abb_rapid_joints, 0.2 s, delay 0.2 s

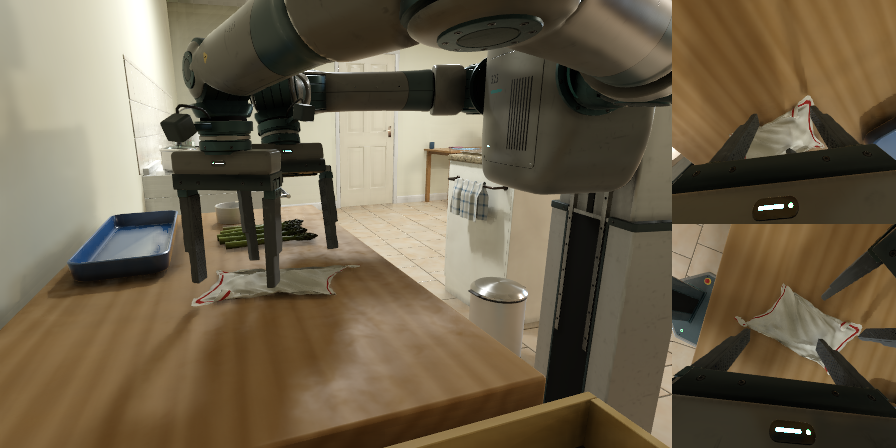R joints 91 10 -94 95 -83 71 -27, 543 121 43, -9 28 -96, 94 35 2, 124. L joints 95 40 -99 100 92 -84 -47, 624 223 40, 1 1 -100, 96 -28 0, 95. Torso joints 676. Base. Camera 539 742 235, -10 -96 -24, -99 11 -2
T_ROB_R: MoveAbsJ [90.6,10.3,-93.6,95.1,-83.1,70.7,-27.4], vmax, fine, tool0;
T_ROB_R: g_MoveTo 123.5;
T_ROB_L: MoveAbsJ [95.0,40.2,-98.9,99.8,92.1,-83.7,-47.1], vmax, fine, tool0;
T_ROB_L: g_MoveTo 95.3;
Set_torso [676.2];
Set_base [0.0,0.0,0.0];

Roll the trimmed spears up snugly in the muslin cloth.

T_ROB_R: MoveAbsJ [89.1,12.2,-94.0,95.6,-87.5,65.1,-12.5], vmax, fine, tool0;
T_ROB_R: g_MoveTo 127.5;
T_ROB_L: MoveAbsJ [94.5,41.2,-99.6,103.9,91.0,-82.8,-27.2], vmax, fine, tool0;
T_ROB_L: g_MoveTo 92.3;
Set_base [0.0,0.1,0.0];
